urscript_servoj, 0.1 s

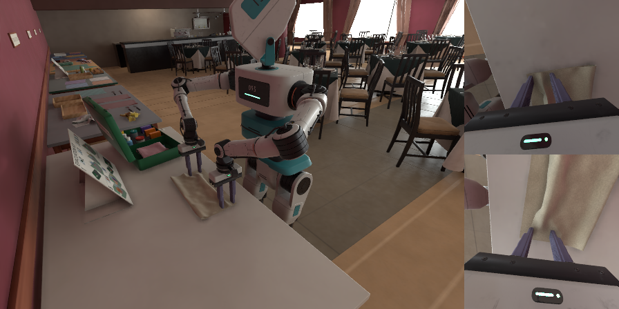R joints 83 47 -112 117 72 -68 -15, 367 -196 815, 1 0 -100, 100 -2 1, 44. L joints 83 31 -112 110 -105 69 -7, 374 110 815, 0 0 -100, 100 -1 0, 44. Torso joints 402. Base. Camera 820 818 1500, -49 -73 -48, -82 58 -3
servoj([1.4410, 0.8262, -1.9556, 2.0375, 1.2521, -1.1877, -0.2632]) # right
rq_move(167) # right
servoj([1.4545, 0.5368, -1.9518, 1.9233, -1.8301, 1.1959, -0.1304]) # left
rq_move(167) # left
set_torso([0.402])
set_base([0.000, 0.000, 0.0000])

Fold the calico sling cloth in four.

servoj([1.4340, 0.8286, -1.9593, 2.0440, 1.2474, -1.1864, -0.2578]) # right
rq_move(160) # right
servoj([1.4515, 0.5386, -1.9553, 1.9362, -1.8400, 1.1965, -0.1169]) # left
rq_move(161) # left
set_base([0.000, 0.000, 0.0003])
